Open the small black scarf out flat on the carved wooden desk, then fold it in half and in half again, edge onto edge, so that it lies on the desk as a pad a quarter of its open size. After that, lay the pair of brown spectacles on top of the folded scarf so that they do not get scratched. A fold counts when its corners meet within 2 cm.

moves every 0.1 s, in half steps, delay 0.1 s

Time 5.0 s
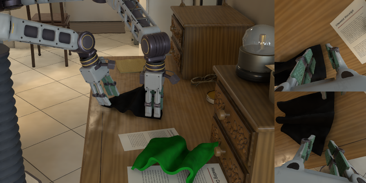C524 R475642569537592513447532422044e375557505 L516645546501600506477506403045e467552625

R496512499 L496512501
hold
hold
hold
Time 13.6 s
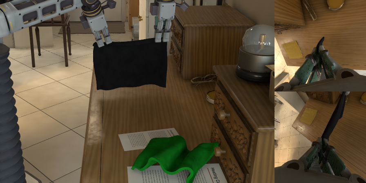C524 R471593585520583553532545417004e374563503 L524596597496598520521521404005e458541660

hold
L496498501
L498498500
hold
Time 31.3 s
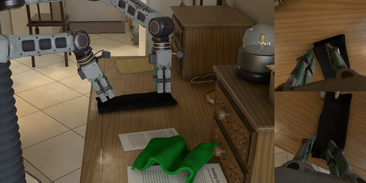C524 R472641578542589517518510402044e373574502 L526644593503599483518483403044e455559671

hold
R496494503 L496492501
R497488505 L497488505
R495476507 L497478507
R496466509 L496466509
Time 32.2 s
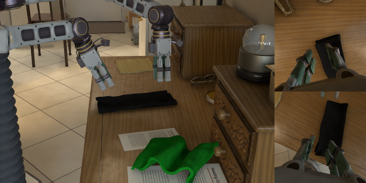C524 R471629580542589517518510402044e373570501 L526633596503599483520483403044e452558674

R460472465 L503484493506460509500e515488474
R453478461 L506486491506454511500e518484468
R446478458 L508488488508448511500
R442480455 L508492488508446511500
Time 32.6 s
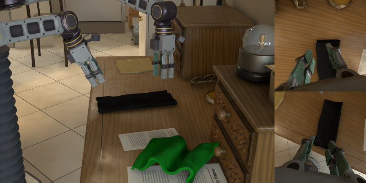C524 R463624572542589517518510402044e369566491 L527630594500599488550490414047e454556671

R442478455 L508492488509446513500
R441482453 L508494488509446513500
R441482453 L509496486508448511500
R441484453 L509498486506448511503
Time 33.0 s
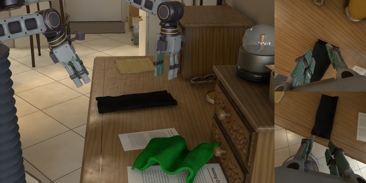C524 R451620562542589517518510402044e361564478 L529629591495600494581501441047e458554663

R442484455 L508498488507446513500e521492451
R442486455 L508498488509446513500e518490449
R441486453 L509498486508446511500
R441488453 L507502486508448511500
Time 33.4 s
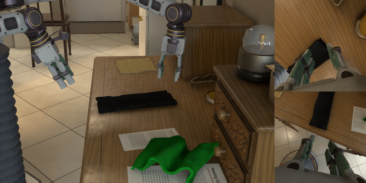C524 R440617554542589517518510402044e351562467 L532630589488599496596510473050e462553655

R444490456 L506502489508452511500
R451492461 L504504491506458509500
R463496471 L503504493504466507500
R474498481 L502504498503476505500
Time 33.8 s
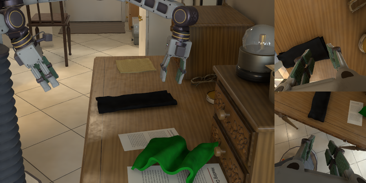C524 R428615543542589517518510402044e339562458 L534631586481598496597519513050e464553647

R484500491 L500498498502488502500
hold
R498498498 L496496501
L496496503500500500500
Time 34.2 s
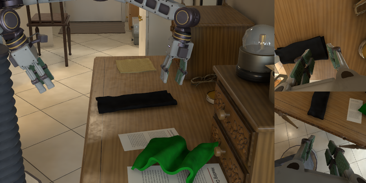C524 R425616542542589517518510402044e335562455 L534632586480598495596521521050e464554645

hold
hold
hold
R498498498
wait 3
L494538499500500500503e505512483
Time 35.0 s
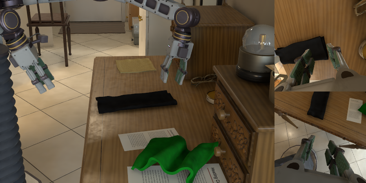C524 R426616541542589517518510402044e335562455 L534632586480598495596521521050e464554646

L492576500e506526478
L494572501e505524476
L496544501
L496528501
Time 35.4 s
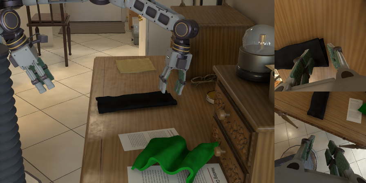C524 R426616541542589517518510402044e335562455 L534644586479598496595521521053e465557643

L496520501500500498489
L492510500
L487502498500500500480
L485502497
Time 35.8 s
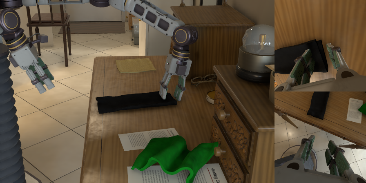C524 R425616541542589517518510402044e335562455 L533648586480598496596520521043e465559642

L485500497500500500490
L483502497
L485500499498500500490
L485500499
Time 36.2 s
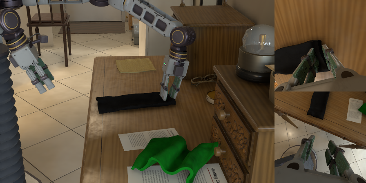C524 R426616541542589517518510402044e335562455 L531649585480598496596520521024e465559644

L487500498500500500492
L485500499500500500492
L486502501
L490502500
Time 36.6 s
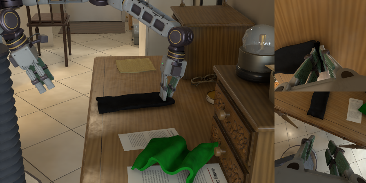C524 R426616541542589517518510402044e335562455 L529649585480598495596521520008e465559646

L492498500
L483478497502500498497
L471456496502500491500
L460442494504500489500
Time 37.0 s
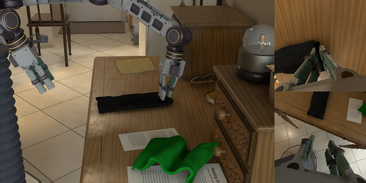C524 R426616541541589517518510402044e335562455 L527648584480598496596520520007e464558648

L456444493502500489500
L470466494501500494500
L487488498
hold
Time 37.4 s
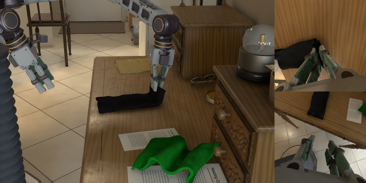C524 R425615541542589517518510402044e335562455 L519638583488599497597512521007e461554657

hold
hold
hold
L496494501
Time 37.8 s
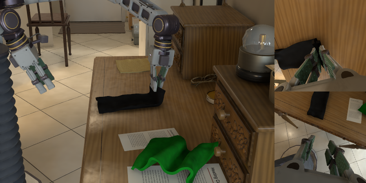C524 R426616541541589517518510402044e335562455 L519638583487599497597513521007e461555657

hold
L498494498
hold
hold
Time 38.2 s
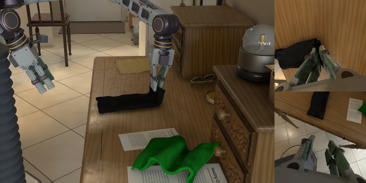C524 R426616541542589517518510402044e335562455 L519638583487599497597513521007e461554657

hold
L471480496501500494500e494488511
L443464489504498489500
L428460486503498487500
L426470487503500487500
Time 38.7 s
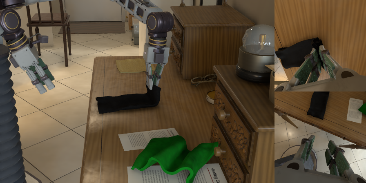C524 R426616541541589517518510402044e335562455 L514635582491600498597509521007e459553661

L424482487504500489500
L423490485502500489500
L425498483502500489500
L427506482504500489500
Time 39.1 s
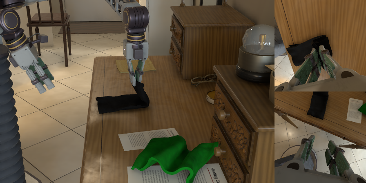C524 R426616541542589517518510402044e335562455 L498631578501600500598499521007e456554668

L430516486504500489500
L434522487502500489500
L443528489502500489500e506494489
L451532490502500489500e509498484
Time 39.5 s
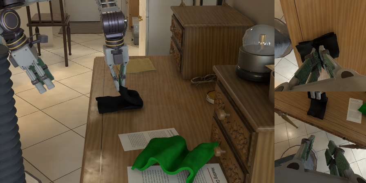C524 R426616541542589517518510402044e335562455 L483634575509600502597491521006e455555670

L463530491502500489500e509510486
L473526495500500492500
L485514497
L494502499
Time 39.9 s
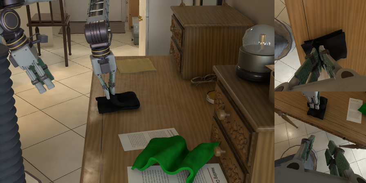C524 R426616541542589517518510402044e335562455 L475641573516599503596483521006e456556667

hold
hold
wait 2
L500498500
L500498500502500498500
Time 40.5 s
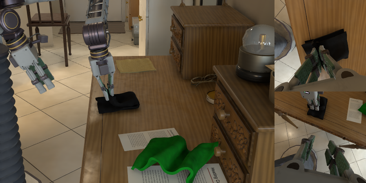C524 R426616541542589517518510402044e335562455 L475642573517599503596483521006e456556667

hold
hold
L498498500500500500500
hold
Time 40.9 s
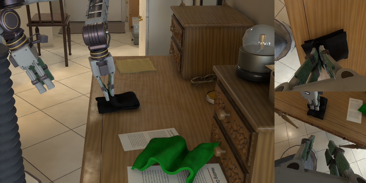C524 R426616541542589517518510402044e335562455 L475642573517598504596482521006e457556667

L494494499
L485490499
L481492498
L481498496
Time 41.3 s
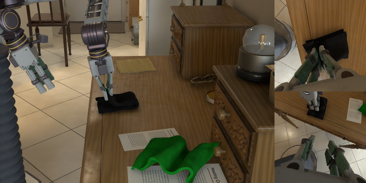C524 R426616541542589517518510402044e335562455 L473642573517598504596483521006e456556667

L478502494500500500520
L474498493
L470494494500500500540
L470496494500500500527
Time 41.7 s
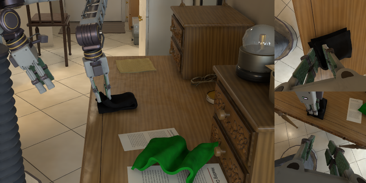C524 R426616541542589517518510402044e335562455 L469642572517598504596483521031e457556666

L477498497
L487496498
hold
hold
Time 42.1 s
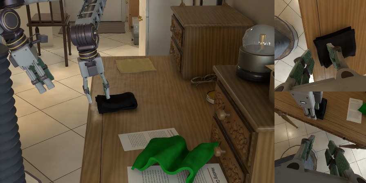C524 R426616541542589517518510402044e335562455 L465642571517598504596483521052e457556665

hold
L496494499
L494488499
L492478500
L490466500
L487450498
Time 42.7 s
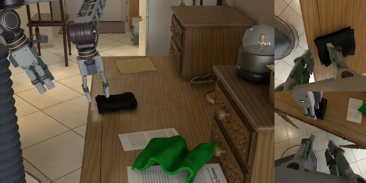C524 R426616541542589517518510402044e335562455 L464640571517599504596483521052e457556666

L492438500502502500503
L518446510504510499500
L550462522508520498504
L572478532510526500500
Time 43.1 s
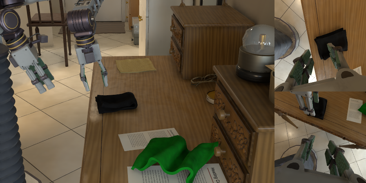C524 R426616541542589517518510402044e335562455 L465629571517598504597482518055e456555668

L585484536512530500503
L594486540514532499500e494496509
L596488541514532497503e495494507
L599488543514534497500
